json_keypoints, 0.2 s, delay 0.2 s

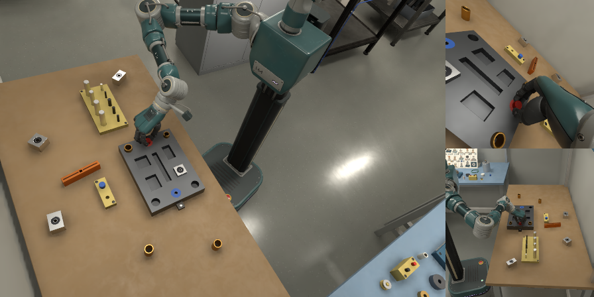R 512 -149 53, 1 1 -100, 99 -11 1, 13, tips 14 32 124, 24 60 126, 6 61 126, -10 43 56, -22 42 51. Base. Camera 930 325 980, -53 -24 -81, -65 73 21
{"arm": {"points": [510.0, -150.1, 172.9, 495.3, -147.0, 52.7, 528.1, -150.5, 53.2], "thumb": [14.0, 32.3, 124.3], "index": [23.7, 59.9, 125.8], "middle": [5.8, 60.7, 126.3], "ring": [-9.8, 42.8, 56.2], "little": [-21.9, 41.5, 51.2]}, "base": [0.0, 0.0, 0.000]}

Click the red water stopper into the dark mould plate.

{"arm": {"points": [505.5, -159.3, 196.8, 490.8, -155.4, 76.5, 524.1, -159.9, 77.0], "thumb": [14.0, 30.9, 123.8], "index": [23.3, 61.3, 125.3], "middle": [5.8, 62.4, 125.7], "ring": [-9.9, 42.2, 56.5], "little": [-21.6, 41.5, 51.2]}, "base": [-0.1, 0.0, 0.000]}
